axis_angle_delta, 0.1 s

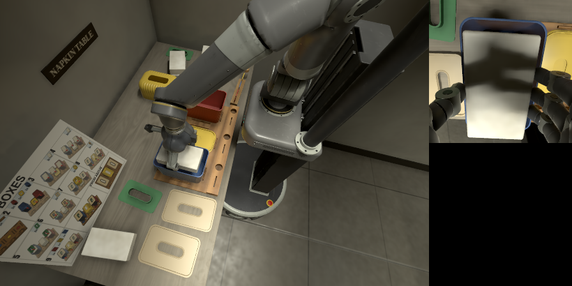R 367 270 176, 0 0 -100, 1 -100 0, 85, tips 0 -58 176, 30 51 178, 0 51 178, -30 50 178. Base. Camera 204 553 836, 7 -48 -88, -96 -26 7

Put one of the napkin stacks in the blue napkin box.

position: 0.0 0.0 -0.3; rotation: -0.93 -0.36 0.01 0.1; gripper: 7.1; thumb: 0.0 1.1 0.0; index: 0.0 -0.5 0.0; middle: 0.0 -0.6 0.0; ring: 0.0 -0.5 0.0
base: 0.0 0.0 0.0
